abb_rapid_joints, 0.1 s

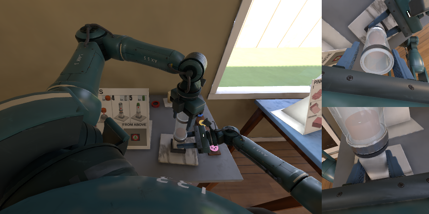R joints 64 1 -94 60 -35 61 -99, 354 184 74, -58 74 -34, 79 61 0, 40. L joints 112 53 -106 127 -78 84 58, 352 189 212, 0 0 -100, -23 -97 0, 63. Torso joints 383. Base. Head 43 42. Camera 90 57 538, 54 51 -67, 68 -73 0
T_ROB_R: MoveAbsJ [63.5,1.3,-94.3,59.9,-35.3,61.4,-98.8], vmax, fine, tool0;
T_ROB_R: g_MoveTo 39.8;
T_ROB_L: MoveAbsJ [111.8,53.2,-105.7,127.1,-78.5,84.1,58.2], vmax, fine, tool0;
T_ROB_L: g_MoveTo 63.1;
Set_torso [383.1];
Set_base [0.0,0.0,0.0];
Set_head [42.9,42.1];

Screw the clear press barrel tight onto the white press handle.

T_ROB_R: MoveAbsJ [63.5,1.2,-94.3,59.6,-35.4,61.5,-99.0], vmax, fine, tool0;
T_ROB_R: g_MoveTo 33.8;
T_ROB_L: MoveAbsJ [112.1,53.0,-106.1,126.8,-78.3,83.8,83.7], vmax, fine, tool0;
Set_base [0.0,-0.1,0.0];
Set_head [42.8,42.1];
